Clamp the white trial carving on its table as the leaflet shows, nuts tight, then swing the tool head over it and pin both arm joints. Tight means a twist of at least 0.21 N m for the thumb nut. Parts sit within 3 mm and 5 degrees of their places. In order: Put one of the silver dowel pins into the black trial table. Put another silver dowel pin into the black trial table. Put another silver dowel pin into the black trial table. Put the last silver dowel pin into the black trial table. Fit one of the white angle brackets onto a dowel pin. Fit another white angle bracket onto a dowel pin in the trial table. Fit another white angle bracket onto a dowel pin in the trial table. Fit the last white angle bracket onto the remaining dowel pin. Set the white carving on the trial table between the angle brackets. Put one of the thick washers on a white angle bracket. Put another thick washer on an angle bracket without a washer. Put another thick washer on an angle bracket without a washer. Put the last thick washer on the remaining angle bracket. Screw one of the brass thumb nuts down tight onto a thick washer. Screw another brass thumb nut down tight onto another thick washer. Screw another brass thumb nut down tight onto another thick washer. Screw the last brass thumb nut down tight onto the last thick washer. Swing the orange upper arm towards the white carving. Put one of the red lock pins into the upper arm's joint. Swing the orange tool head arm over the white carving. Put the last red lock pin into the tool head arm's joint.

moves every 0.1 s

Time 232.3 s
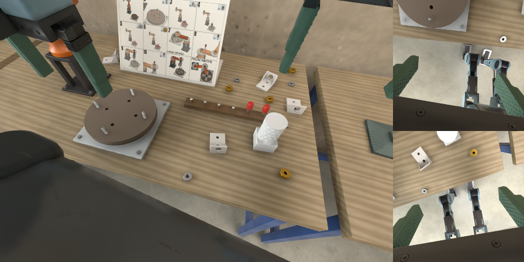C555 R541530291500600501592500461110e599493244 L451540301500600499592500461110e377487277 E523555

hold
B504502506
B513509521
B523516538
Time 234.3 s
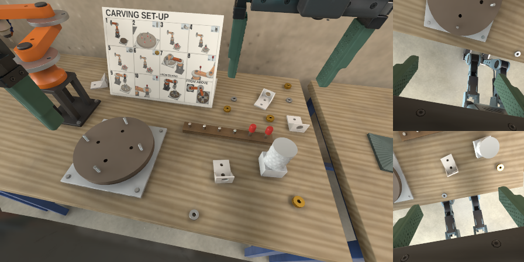C552 R522532299500600501599500488110e591494270 L433542284500600499599500488110e369488241 E507551

E452490
hold
hold
hold
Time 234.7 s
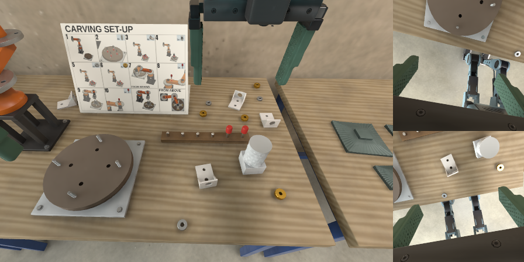C550 R513532301500600501600500500110e586495281 L427542275500600499600500500110e368489225 E500550

hold
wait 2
R513507494500502500500 L484502495500496500460
R527515489500505500500 L467504490500492500460
R536520485500506500500 L457506486500489500460
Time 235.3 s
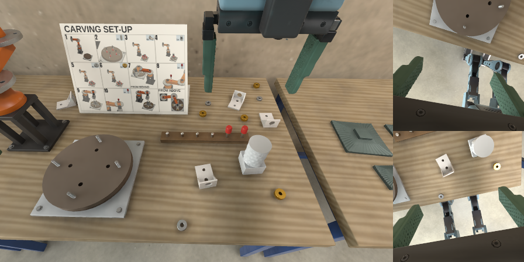C550 R519535299500600501600500496110e592497279 L420543273500600499600500506091e363496221 E500550

R538521484500506500500e540512485 L454507486500489500460
R527515488499504500500e529508487 L468505490500492501460
R513507494499502500500 L485503495500496501464
R507504498 L492502498499498501500
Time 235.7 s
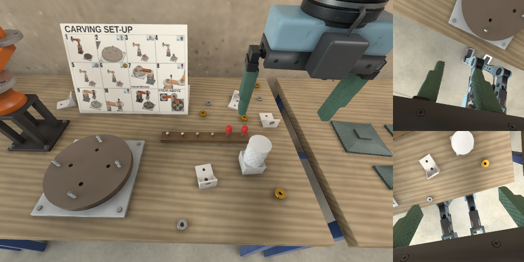C550 R531542294500600501600500490110e605501274 L406545269501600500598499518033e355515217 E500550

R506503498500501499500 L493501498499498501500
R506503498500502500500 L492501497500498501500
R506503497 L492501497500498500500
R506503497 L493501498
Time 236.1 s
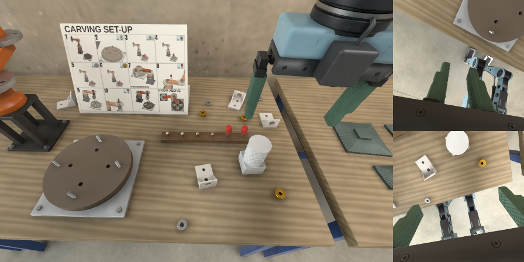C550 R534543293500600501599500488110e607502273 L403546268500600500598500520026e353520217 E500550

R505503498500501500500 L493501498500498500500
R506503498 L493501498
R506503497500501499500 L493501498500498500500
R506503497 L493501498e499507497
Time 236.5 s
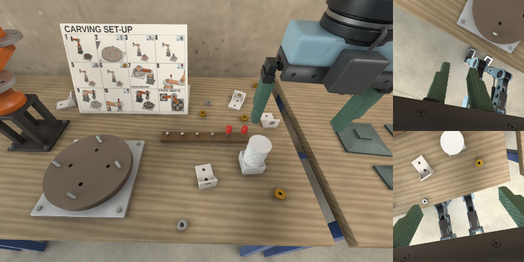C550 R536545292500600501599500487110e610503272 L400546267500600500597500523026e352526217 E500550

R506503498500501500500 L493501498500499501500e500501495
R506503498 L493500498500498501500e499500492
R506504498500501500500 L493501497500498500500e500500491
R509506496500502500500 L489502497500497500500e503484476
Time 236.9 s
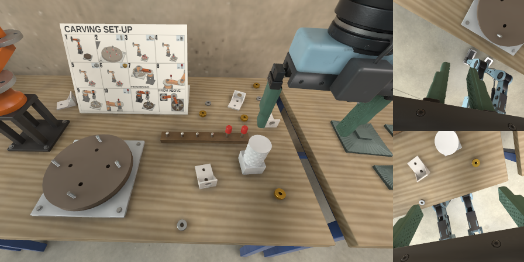C550 R539546291500600501599500486110e612504270 L397546266500600500597500525026e352527214 E500550

R515507493500503500500 L482503495500495500500e508467457
R519509491500503500500 L478504493500493500500e510470456
R520510492500503500500 L477504493501493500500e510482466
R522511492499504500500 L477506496501492500500e508490475
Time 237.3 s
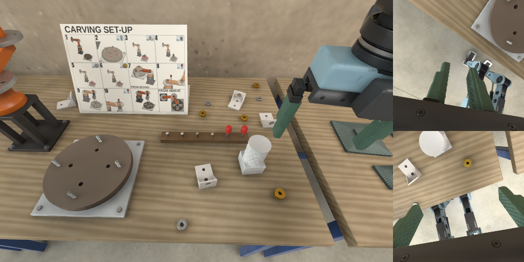C550 R546550288500600501598500481110e619508265 L388548264500600500594500534026e356516197 E500550

R531514488499505500500 L476512500500488500500e506493482
R541516483500507500500 L481518507500485501500
R546517480500508500500 L501521518500484501500
R545515481500507499500 L521522527500486500500
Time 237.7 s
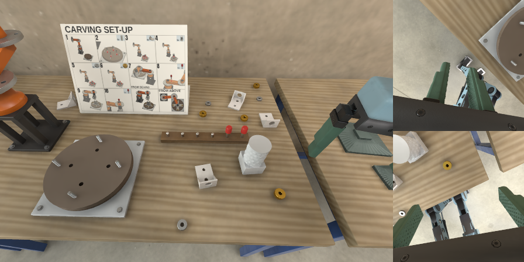C550 R563557281499600501596501471110e633517251 L382555267500600500585500553026e356515196 E500550

R538511485500506499500 L528518527500491500500
R532508487499506500500 L527514523500495500500
R530507487499505500500 L526512520500496500500
R531506487500505499500 L526511520500496500500e500562560
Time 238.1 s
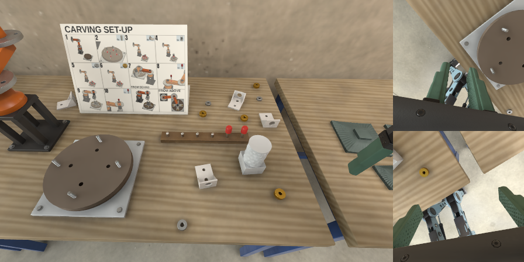C550 R578561275499600500593501463110e641527234 L394562277500600500579500562026e352532218 E500550

R532505488500505499500 L527511521500496500500e507543552
R533505487500506500500 L529510522500496500500e511523546
R539505484500507500500 L534513524500496500500e514516545
R545505481500507500500 L538515528500495500500e518514547
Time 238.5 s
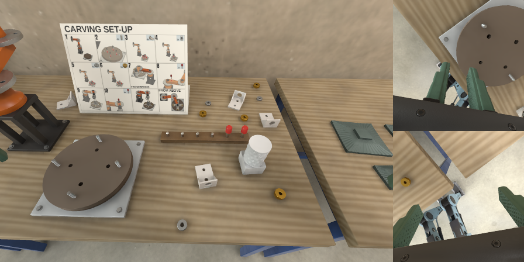C550 R594563268500600500589501455110e644536216 L407567287500600500575500567026e356546240 E500550

R548504480500508500500 L541516530500494500500e521507546
R547504481499508499500e496510452 L541516531501494500500e522500542
R541503483499507499500e493499458 L540516531501495500500e521494538
R532502486500505499500e493495467 L540516530500495500500e524490537
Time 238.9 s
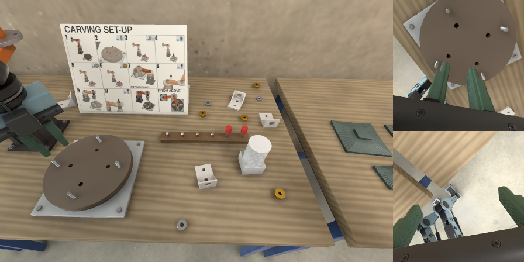C550 R614565260499600500583500445110e642541195 L425574301499600500569501573026e366546259 E500550

R518500493500503499500e496497482 L540516530500494499500e525487534
L541516531501494499500e528486533
L540517532501494499500e531494532
R500500500 L540516531501494499500e534503530
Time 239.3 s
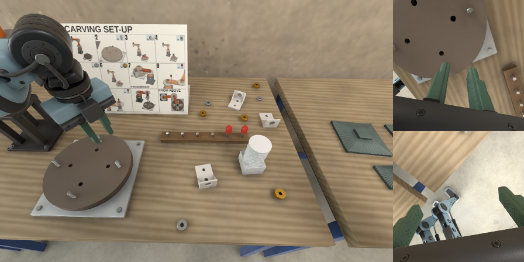C550 R618565258500600500582500443110e642540191 L443581314499600500562501579026e379542274 E500550

L540517530501494499500e538507529
L540517530501495499500
L540519530500495499500
L539520529500494499500
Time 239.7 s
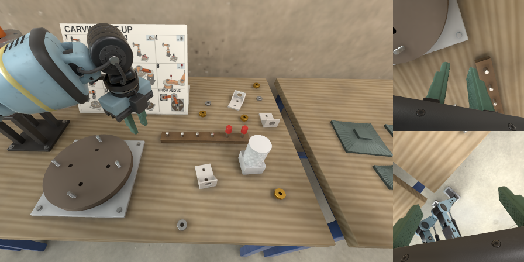C550 R618565258500600500582500443110e642540191 L461588327499600500555501584026e397545287 E500550

L532521524500495499500
L523519518501497500500
L512512510
hold
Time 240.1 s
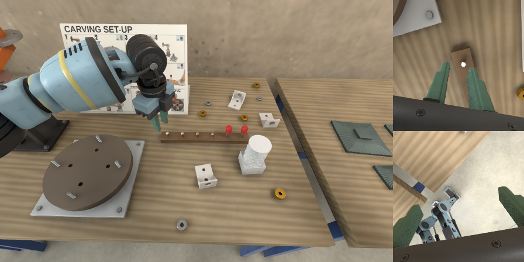C550 R618565258500600500582500443110e641540191 L471596335499600500550501587026e409548291 E500550

L500501500500500499500
hold
L501502501
L504513502500500499500
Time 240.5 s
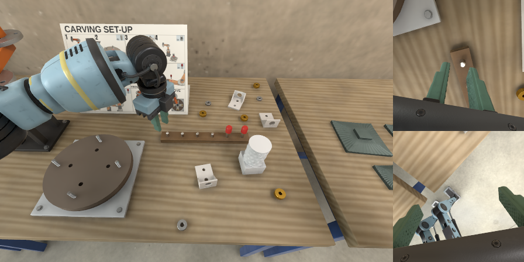C550 R618565258500600500582500443110e641540191 L472596335500600500550500587026e409548291 E500550

L508526503
L507530503500500499500
L504526502
L501515501
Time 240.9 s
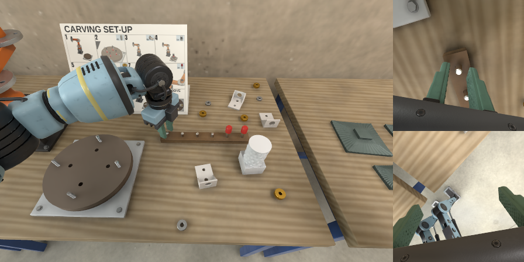C550 R618565258500600500582500443110e641540191 L474608336501600500550500587026e411554291 E500550

hold
hold
hold
hold
L500500500500500500474
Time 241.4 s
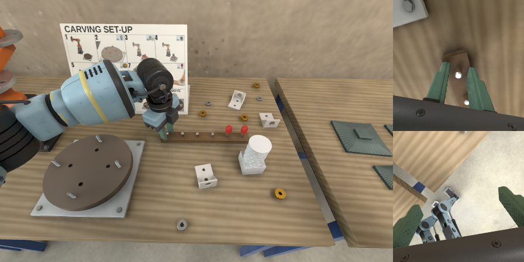C550 R618565258500600500582500443110e642540191 L474609336501600500550499587026e411554291 E500550

hold
hold
hold
hold
hold
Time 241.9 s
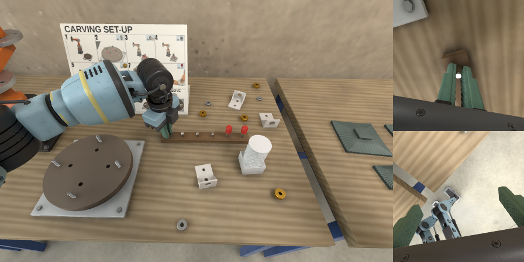C550 R618565258500600500582500443110e641540191 L474609336501600500550500587009e411554291 E500550

L500494500
L500482499
L493473496
L481469490
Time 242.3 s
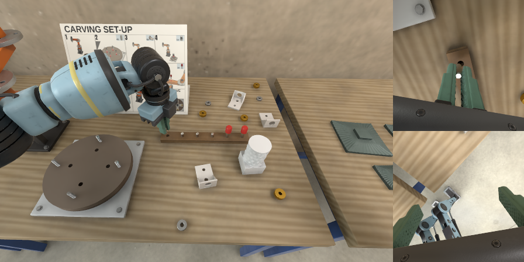C550 R618565258500600500582500443110e641540191 L472600335501600500550499586009e409551291 E500550

L469472483
L461481479
L456489477
L455495476
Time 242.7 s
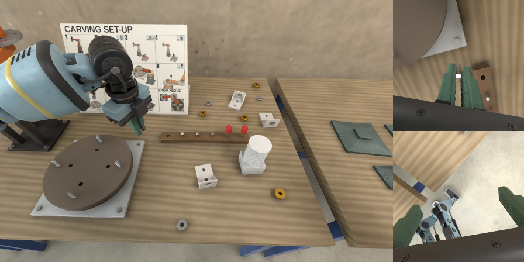C550 R618565258500600500582500443110e641540191 L455593326501600501550499587009e393548284 E500550

L455498475
L455499475
L454500475
L455501476
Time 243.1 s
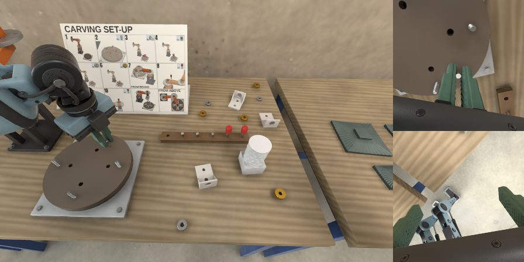C550 R618565258500600500582500443110e641540191 L435592315501600500550499587009e375547270 E500550

L455502476e467493461
L455503476
L459505478
L467509482
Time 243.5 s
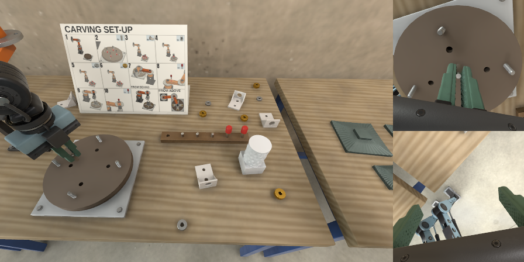C550 R618565258500600500582500443110e642540191 L416595305501600500550499587009e362545253 E500550

L479508489
L491504495
hold
hold
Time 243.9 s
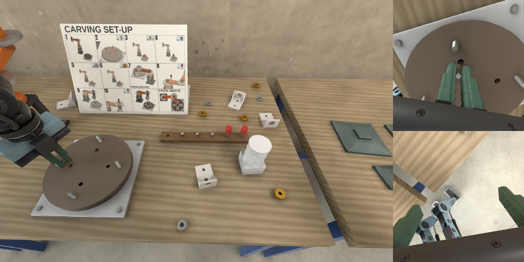C550 R618566258500600500582500443110e641540191 L413596303501600500550500587009e359545247 E500550

L499503503500501501500
L498506505500502501500
L499506504
L500505501500501500500
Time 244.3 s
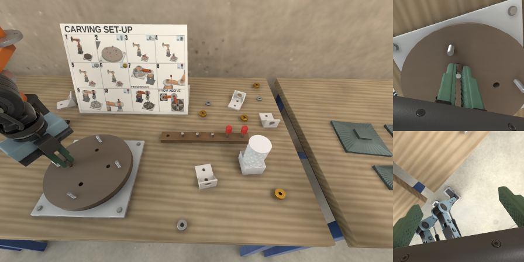C550 R618565258500600500582500443110e641540191 L412598304500600500552500586009e360545248 E500550

L500508500
L500512500
L500510500
L500503500
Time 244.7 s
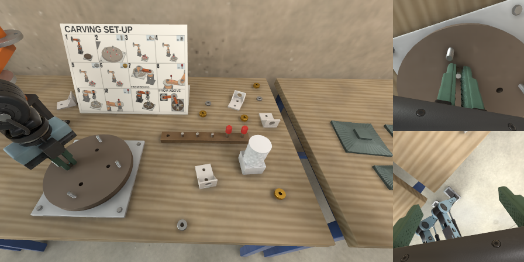C550 R618566258500600500582500443110e641540191 L412602304500600500552500585009e360547248 E500550

hold
hold
L500501500500500500517
hold
hold
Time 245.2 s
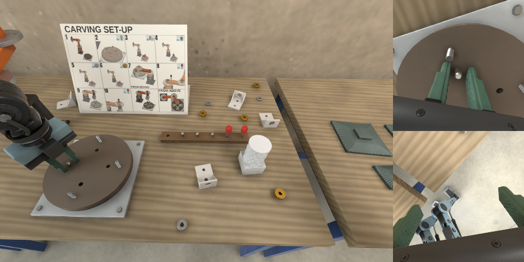C550 R618566258500600500582500443110e641540191 L412602304500600500552500585026e360547247 E500550

hold
L502493501
L505482504
L515479512
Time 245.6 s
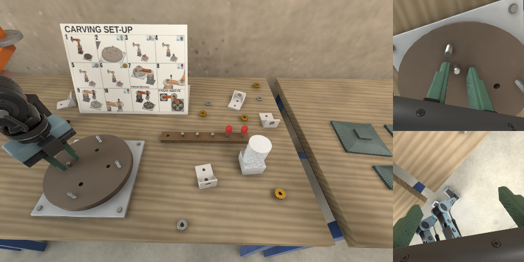C550 R618565258500600500582500443110e642540191 L413598305500600500552500585026e360546249 E500550

L531487523
L544495528499501500500e528502545
L549498527500503500500
L550499524501504500500
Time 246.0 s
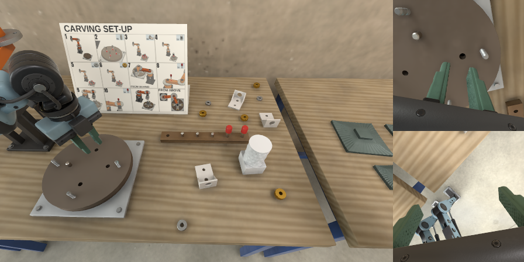C550 R618565258500600500582500443110e641540191 L430594315500600499554501584026e371546266 E500550

L551500522500505500500
L552500521500506500500
L553500520501507500500
L553501519501507500500
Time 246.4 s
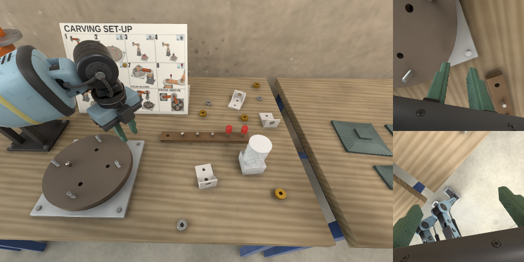C550 R618565258500600500582500443110e642540191 L453594325500600499561501579026e389548282 E500550

L553501518500506499500
L552502518500506499500
L552505518501507500500
L546510516501506500500
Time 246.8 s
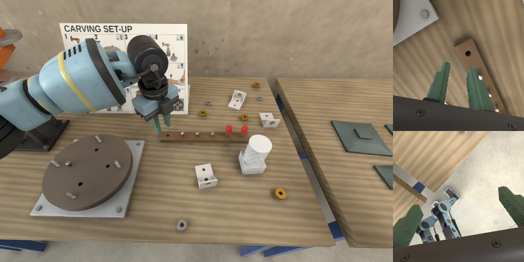C550 R618565258500600500582500443110e642540191 L476595333500600499569501573026e411548292 E500550

L536515513501505500500
L522514508
L509507503
hold
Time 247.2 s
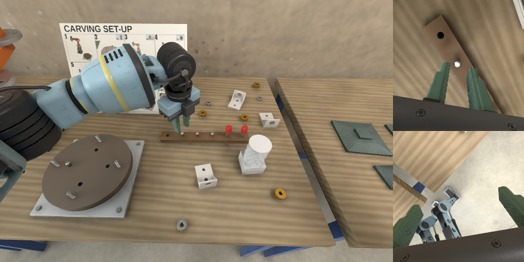C550 R618565258500600500582500443110e641540191 L487600336500600500572500569026e423550294 E500550

hold
hold
L500509500
L499518499499499499500
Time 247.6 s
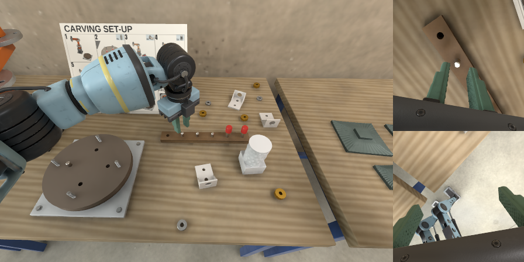C550 R618565258500600500582500443110e641540191 L487602336500600500572500569026e422550294 E500550

L499520499
L499517499500499500500
L500510500
hold
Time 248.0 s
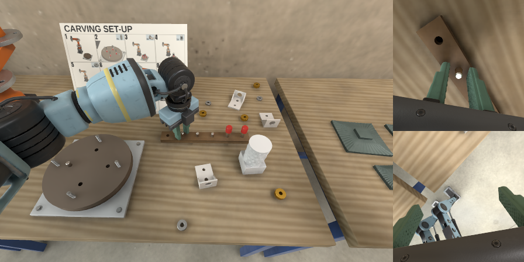C550 R618565258500600500582500443110e642540191 L487609336501600499571500570026e422554294 E500550

hold
hold
L501500499500500500474
hold
L500500500
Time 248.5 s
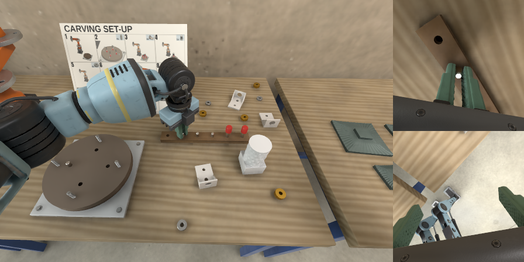C550 R618565258500600500582500443110e642540191 L487609336501600499571500570009e422554294 E500550

hold
hold
hold
L499493500
L499481500
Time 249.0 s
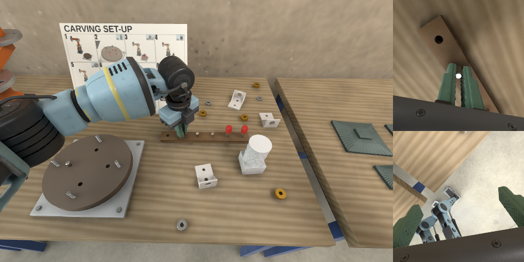C550 R618565258500600500582500443110e641540191 L487606336501600499571500570009e422554294 E500550

L490472497500501500500
L474470492500504500500
L460475487500506500500
L452483485500506500500
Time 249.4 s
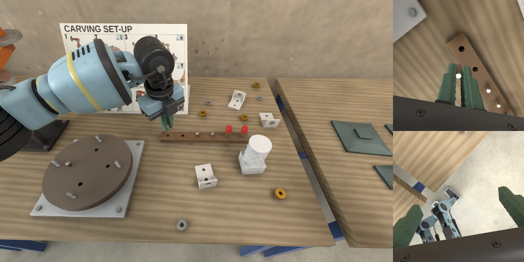C550 R618565258500600500582500443110e642540191 L474595332501600500575499566009e411548292 E500550

L449492484499506500500
L448497484499507500500
L448499484499507500500
L448500483499507500500
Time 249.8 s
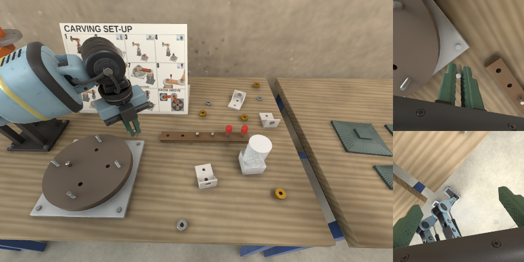C550 R618565258500600500582500443110e642540191 L451593325501600500582499558009e390548282 E500550

L448501483500507500500e459495469
L448503484500507501500
L453505486499506501500
L461509488499505500500
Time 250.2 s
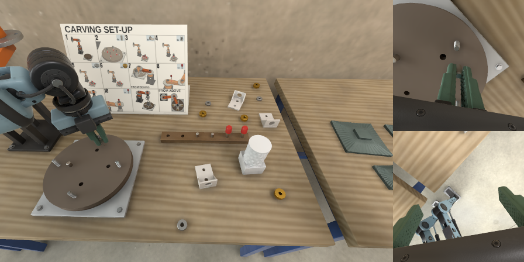C550 R618566258500600500582500443110e642540191 L430596319501600499587500549009e374547269 E500550

L475508492500503500500
L489504497
hold
hold
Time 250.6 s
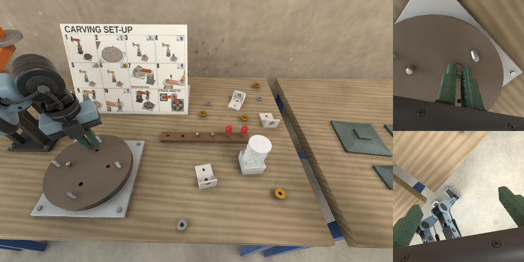C550 R618566258500600500582500443110e641540191 L425597317501600499588500548009e369547263 E500550

hold
L501502499
L502503499
L501504500501500501500
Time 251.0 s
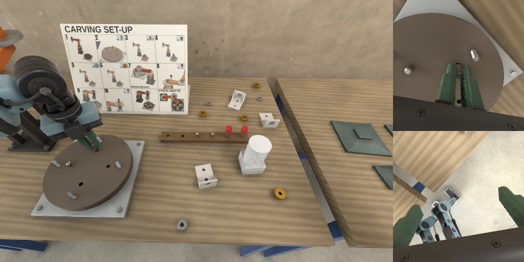C550 R618566258500600500582500443110e641540191 L425598317500600500588500548009e369547264 E500550

L500505500
L500509500500500500500
L500512500
L500509500
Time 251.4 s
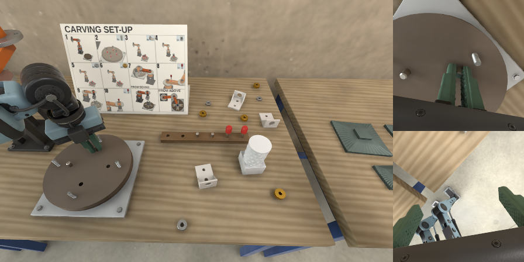C550 R618566258500600500582500443110e642540191 L425602317500600500588500548009e370549263 E500550

hold
hold
L500501500500500500517
hold
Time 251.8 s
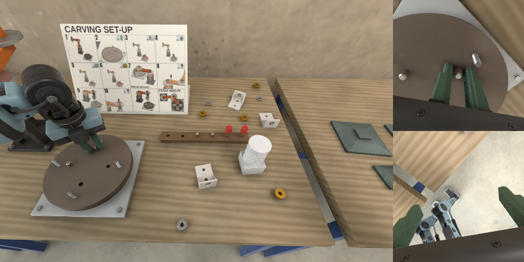C550 R618566258500600500582500443110e641540191 L425602317500600500588500548025e370549263 E500550

hold
hold
L502494500
L505483500
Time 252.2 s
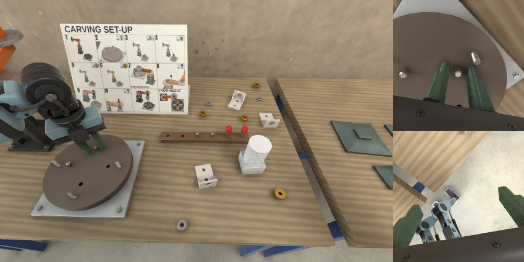C550 R618565258500600500582500443110e642540191 L426600317500600500588500548026e370549264 E500550

L517480498
L536486495
L549493498500499500500e527499529
L553498504500497500500e533500532
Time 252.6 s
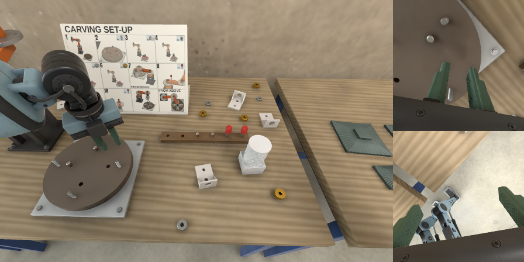C550 R618565258500600500582500443110e641540191 L442595316500600500587500549026e376547272 E500550

L552500510500496500500
L551501514500495500500
L551500517500494499500
L551500518500494499500
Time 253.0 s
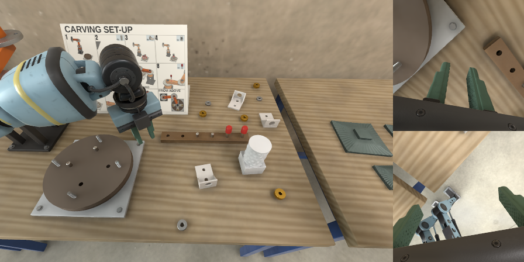C550 R618566258500600500582500443110e641540191 L465595322500600500583500556026e395549285 E500550

L550500519500493500500
L550501520500493500500
L549502520501493499500
L549505520501494499500
